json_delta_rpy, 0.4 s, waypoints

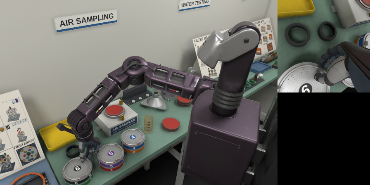R 480 87 828, -4 44 -90, 9 -89 -44, 21, tips 13 22 105, 20 56 105, 5 56 105, -8 33 55, -18 33 50. Base. Camera 47 478 1487, 39 -75 -54, -88 -47 1

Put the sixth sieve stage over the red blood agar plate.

{"arm": {"position": {"x": 0.1, "y": 0.0, "z": 0.2}, "grip": 0.00, "thumb": {"thumb_x": 0.0, "thumb_y": 9.1, "thumb_z": 0.1}, "index": {"index_x": 0.0, "index_y": -7.2, "index_z": 0.1}, "middle": {"middle_x": 0.0, "middle_y": -9.0, "middle_z": 0.1}, "ring": {"ring_x": -0.1, "ring_y": 0.1, "ring_z": 0.2}, "little": {"little_x": 0.3, "little_y": 0.0, "little_z": 0.1}}}
